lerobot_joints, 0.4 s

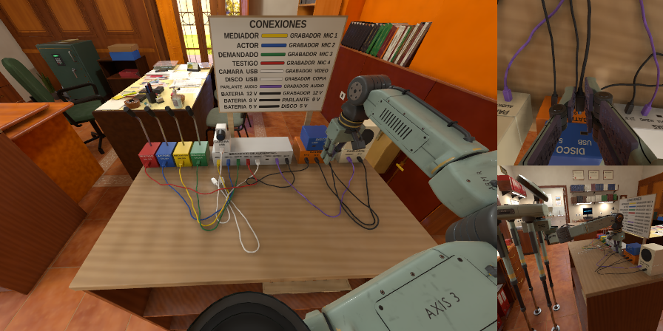R joints 77 105 -81 85 105 -89 1, 736 -283 112, 18 4 -98, -18 98 1, 12. Torso joints 616. Base. Head 0 41. Camera 240 0 504, 75 0 -66, 0 -100 0
{"j1.pos": 76.7, "j2.pos": 105.3, "j3.pos": -81.2, "j4.pos": 85.5, "j5.pos": 105.0, "j6.pos": -89.2, "j7.pos": 1.0, "grip.pos": 10, "t1.pos": 616.1, "forward.pos": 0.0, "left.pos": 0.0, "turn_left.pos": 0.0, "pan.pos": 0.1, "tilt.pos": 41.2}

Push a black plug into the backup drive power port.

{"j1.pos": 72.7, "j2.pos": 105.2, "j3.pos": -82.9, "j4.pos": 78.4, "j5.pos": 102.8, "j6.pos": -89.0, "j7.pos": 4.1, "grip.pos": 6, "t1.pos": 616.1, "forward.pos": 0.0, "left.pos": 0.0, "turn_left.pos": 0.0, "pan.pos": 0.1, "tilt.pos": 41.2}
